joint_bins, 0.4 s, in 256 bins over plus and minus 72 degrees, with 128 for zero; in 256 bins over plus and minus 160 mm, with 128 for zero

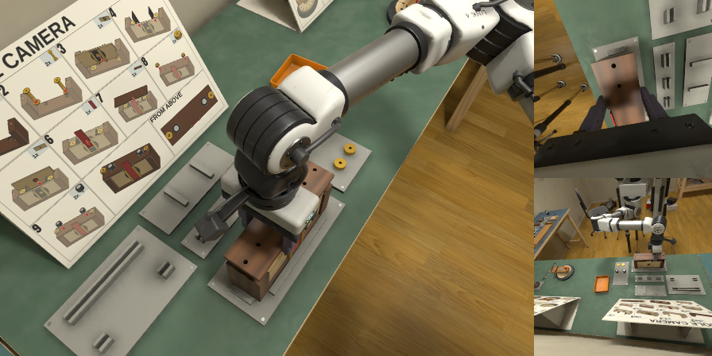R joints 21 104 -80 114 -73 93 -14, 577 269 106, 0 0 -100, 94 34 0, 58. Torso joints 554. Camera 381 416 636, 43 -31 -85, -58 -81 1

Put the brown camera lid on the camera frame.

128 128 127 128 127 128 128 111 128
